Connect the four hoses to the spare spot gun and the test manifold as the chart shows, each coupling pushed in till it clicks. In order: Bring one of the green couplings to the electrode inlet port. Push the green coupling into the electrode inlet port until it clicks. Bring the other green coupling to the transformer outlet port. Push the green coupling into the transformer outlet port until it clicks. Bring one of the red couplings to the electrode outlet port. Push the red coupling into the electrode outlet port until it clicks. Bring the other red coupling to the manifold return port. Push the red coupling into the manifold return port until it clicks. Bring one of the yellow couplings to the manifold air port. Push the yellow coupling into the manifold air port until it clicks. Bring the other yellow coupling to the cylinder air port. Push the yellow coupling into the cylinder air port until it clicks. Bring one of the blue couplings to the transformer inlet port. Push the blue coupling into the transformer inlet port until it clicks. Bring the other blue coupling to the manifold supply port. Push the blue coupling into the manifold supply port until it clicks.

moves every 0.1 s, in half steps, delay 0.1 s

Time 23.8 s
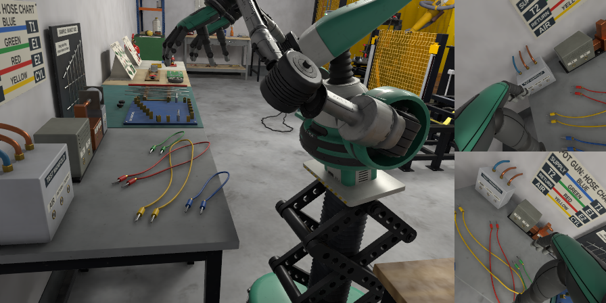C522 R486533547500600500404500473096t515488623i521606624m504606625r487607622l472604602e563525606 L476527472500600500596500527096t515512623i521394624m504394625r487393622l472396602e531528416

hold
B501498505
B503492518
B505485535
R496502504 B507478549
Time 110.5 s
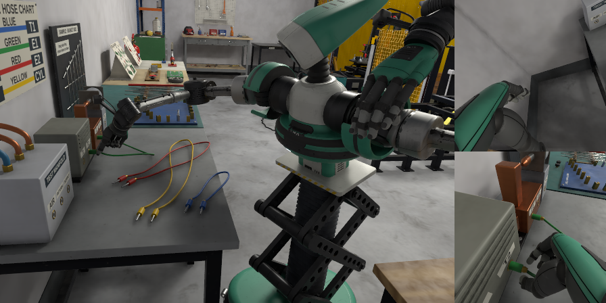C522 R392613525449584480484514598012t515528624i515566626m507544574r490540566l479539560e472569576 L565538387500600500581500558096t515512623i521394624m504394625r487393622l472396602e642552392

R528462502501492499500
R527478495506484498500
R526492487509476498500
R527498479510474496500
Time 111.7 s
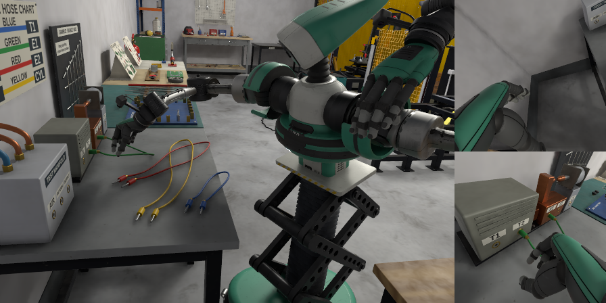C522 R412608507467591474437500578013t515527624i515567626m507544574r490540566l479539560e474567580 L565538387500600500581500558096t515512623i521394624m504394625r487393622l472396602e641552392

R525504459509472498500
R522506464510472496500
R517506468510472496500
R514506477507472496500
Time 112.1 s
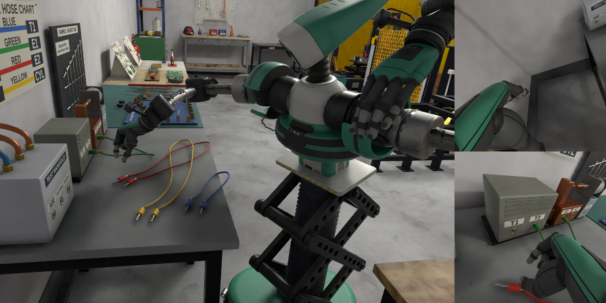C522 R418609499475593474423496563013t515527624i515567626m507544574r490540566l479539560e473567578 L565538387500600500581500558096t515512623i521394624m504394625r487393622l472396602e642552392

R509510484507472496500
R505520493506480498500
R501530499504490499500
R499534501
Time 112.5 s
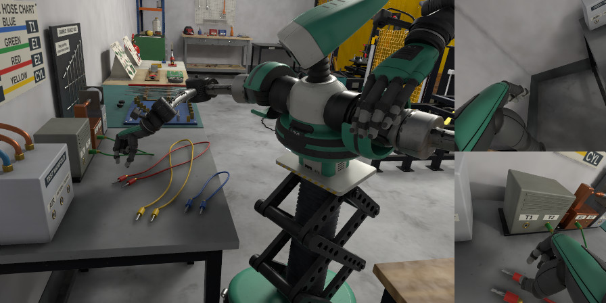C522 R420613496481595475413495549013t515527624i515567626m507544574r490540566l479539560e474568579 L565538387500600500581500558096t515512623i521394624m504394625r487393622l472396602e642552392

R499532499
R499518499
hold
R501500501
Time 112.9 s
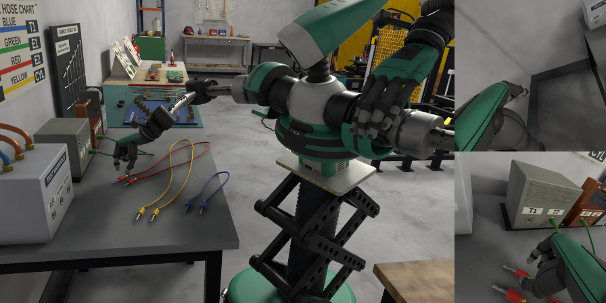C522 R419618496481595476412495548013t515527624i515567626m507544574r490540566l479539560e474569578 L565538387500600500581500558096t515512623i521394624m504394625r487393622l472396602e642552392

hold
hold
hold
R499500499499500499500
R495502497499498496500
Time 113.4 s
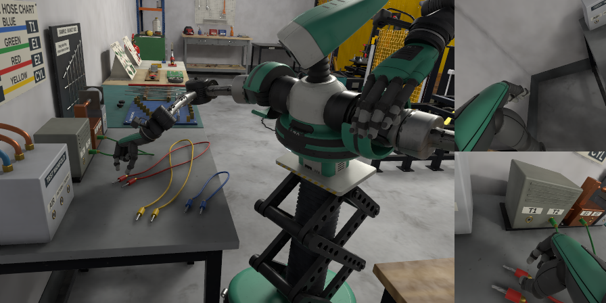C522 R420618496481595476413495548013t515527624i515567626m507544574r490540566l479539560e474569578 L565538387500600500581500558096t515512623i521394624m504394625r487393622l472396602e642552392

R493506495500498494500
R495508494
R497510497499500499500
R500510500
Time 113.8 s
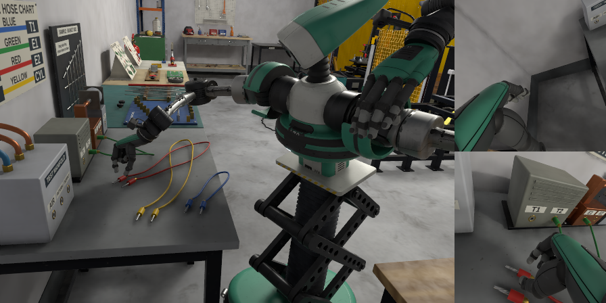C522 R419620495484596475412498547013t515527624i515567626m507544574r490540566l479539560e473570577 L565538387500600500581500558096t515512623i521394624m504394625r487393622l472396602e642552392

R500510500
R501512499
R500510500
R500508500
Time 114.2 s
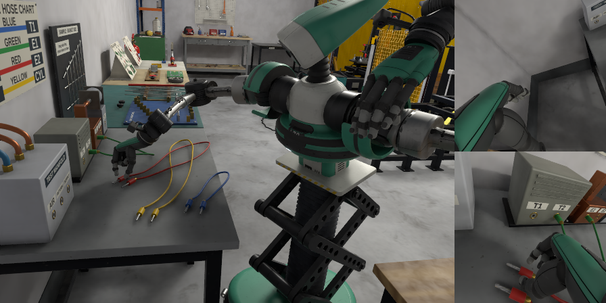C522 R419622495485596475412498547013t515527624i515567626m507544574r490540566l479539560e473571577 L565538387500600500581500558096t515512623i521394624m504394625r487393622l472396602e642552392

R500506500
R500504500
R500504500
R500504500
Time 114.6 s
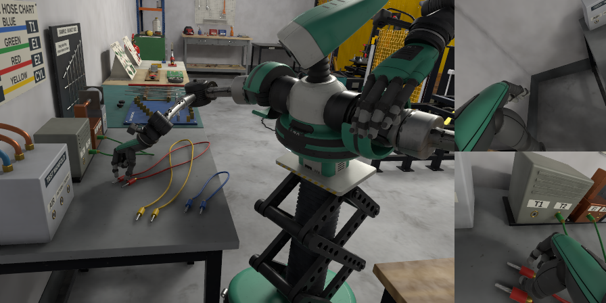C522 R418624495485596475412498548013t515527624i515567626m507544574r490540566l479539560e473571577 L565538387500600500581500558096t515512623i521394624m504394625r487393622l472396602e642552392

R500504500
R500504500
R500504500
R499504501
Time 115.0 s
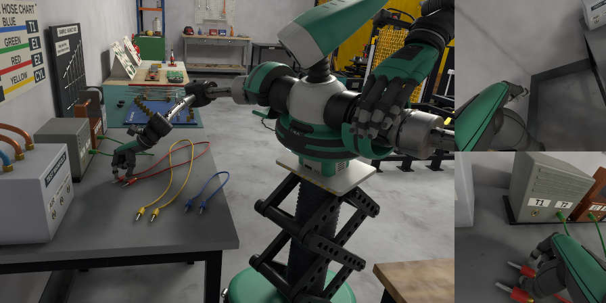C522 R418625495485596475412498548013t515527624i515567626m507544574r490540566l479539560e473571577 L565538387500600500581500558096t515512623i521394624m504394625r487393622l472396602e642552392

R500504500
R501506501
hold
R499500501
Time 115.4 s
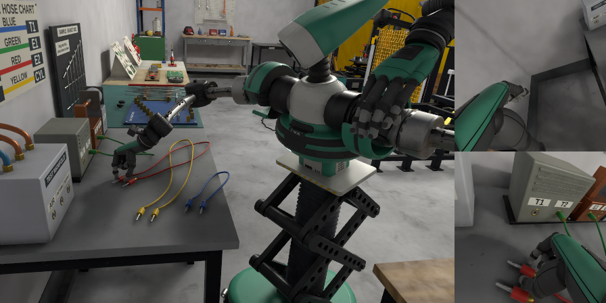C522 R419625495485595475412498548013t516527624i515567626m507544574r490540566l479539560e473571577 L565538387500600500581500558096t515512623i521394624m504394625r487393622l472396602e642552392

hold
Rt499499500
R500500500t499500500
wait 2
R500502500t499500500
R501504501t499503500i500496500
R501506501t500505500i500494500
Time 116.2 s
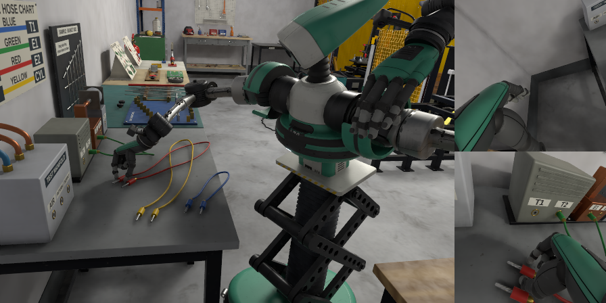C522 R418625495485596475412498548013t515527624i515567626m507544574r490540566l479539560e473571577 L565538387500600500581500558096t515512623i521394624m504394625r487393622l472396602e642552392

Ri500494500
Rt499505500i500494500
Rt499506500i501494500
Ri501493500
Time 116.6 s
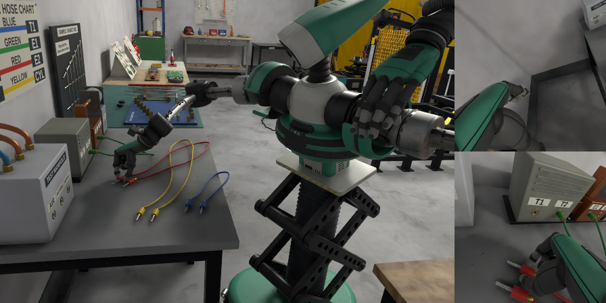C522 R419625495485595474412499547007t516530625i515560626m507544574r490540566l479539560e473571577 L565538387500600500581500558096t515512623i521394624m504394625r487393622l472396602e642552392

Rt500504499i501496499
Rt500510497i502490496m500500499r500500499l500501499
Rt500516494i502485493m500500497r500500497l501500497
Rt501519494i503484494l501500497
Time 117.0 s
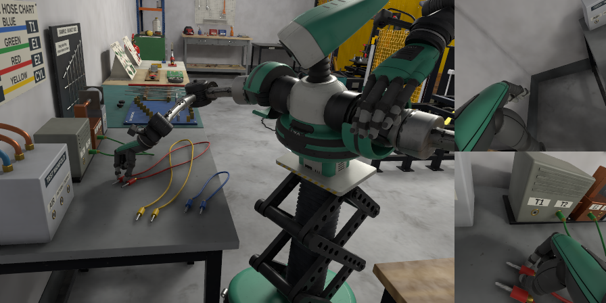C522 R419625495485595474412499548005t516530625i516557626m507544574r490540566l479539559e473571577 L565538387500600500581500558096t515512623i521394624m504394625r487393622l472396602e642552392

Ri503485494m500500497r500500497l501500497
Rm500500497r500500497l500500497
Rm500500497
R499504501m500500497r500500497l500500498
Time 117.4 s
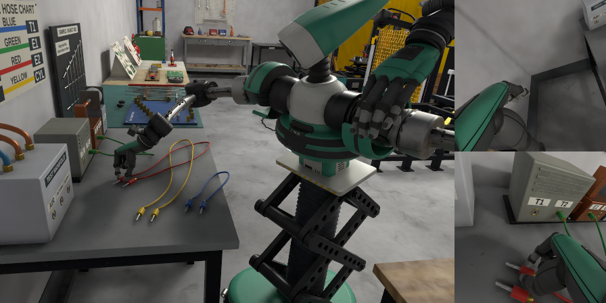C522 R419625495485595474412499547004t516531625i517556626m507544570r490540562l479539555e473571577 L565538387500600500581500558096t515512623i521394624m504394625r487393622l472396602e642552392

R499500501
R499494501m500500497r500501497l500501498
R499488501
R500482500t501514496i500489496m500500497
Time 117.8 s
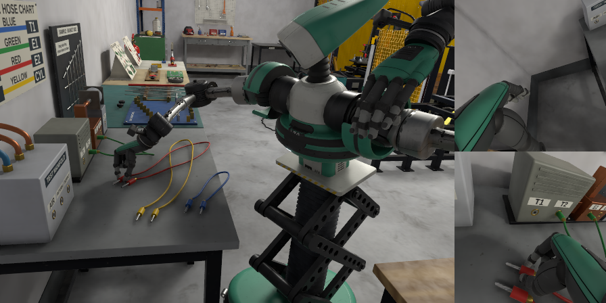C522 R418625495485596475412499548004t516531625i517556626m507544566r491540558l479540553e473571577 L565538387500600500581500558096t515512623i521394624m504394625r487393622l472396602e642552392

R500478500t501510498i500493498m500501498r499501499l500501499
R500480500
R500488500r499501500l500501500
Rt501509497m500500501r500501500
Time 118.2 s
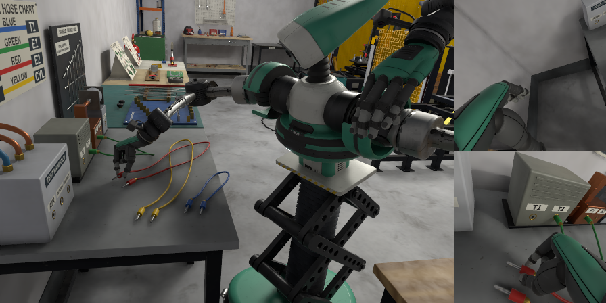C522 R418621495485596475412498548005t516532625i516558626m507545564r490542557l479541551e473570577 L565538387500600500581500558096t515512623i521394624m504394625r487393622l472396602e642552392

hold
hold
R501498501
hold
